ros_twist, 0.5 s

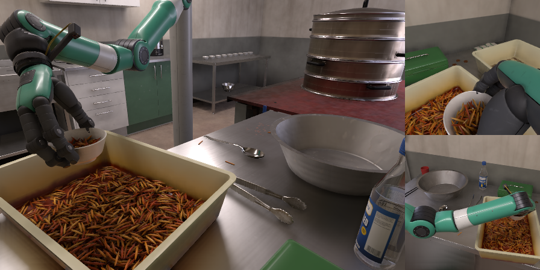R 877 -116 182, 0 50 -86, 100 0 0, 81, tips 22 8 153, 30 113 155, 6 107 154. Camera 1326 121 390, -92 0 -39, 0 100 1

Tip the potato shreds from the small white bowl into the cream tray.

twist: {linear: {x: 0.001, y: 0.002, z: 0.000}, angular: {x: -0.31, y: 0.02, z: 0.05}}
gripper: {position: 0.066}
thumb: {thumb_x: 0.000, thumb_y: 0.000, thumb_z: 0.000}
index: {index_x: 0.000, index_y: 0.000, index_z: 0.000}
middle: {middle_x: 0.000, middle_y: 0.000, middle_z: 0.000}
